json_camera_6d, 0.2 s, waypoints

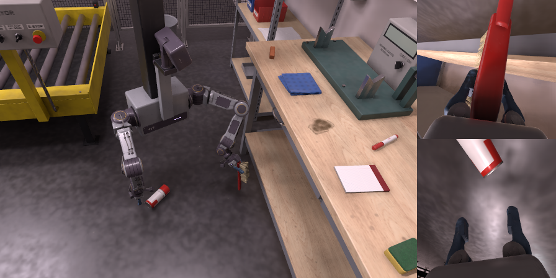R -433 354 1678, -21 52 83, 47 79 -38, 69. L 209 181 1673, 73 67 16, 45 -64 62, 29. Base. Camera 1658, 4 -68 -73
{"right": {"position": [-0.433, 0.354, 1.678], "rotation": [0.856, -0.309, 0.413, 0.471, 0.795, -0.382], "gripper": 0.069}, "left": {"position": [0.209, 0.181, 1.673], "rotation": [-0.517, 0.379, 0.768, 0.454, -0.639, 0.621], "gripper": 0.029}, "base": [0.000, 0.000, 0.000]}

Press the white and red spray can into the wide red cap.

{"right": {"position": [-0.381, 0.342, 1.738], "rotation": [0.726, -0.488, 0.484, 0.679, 0.619, -0.395], "gripper": 0.069}, "left": {"position": [0.209, 0.181, 1.673], "rotation": [-0.517, 0.380, 0.768, 0.454, -0.639, 0.621], "gripper": 0.020}, "base": [0.000, 0.000, 0.000]}
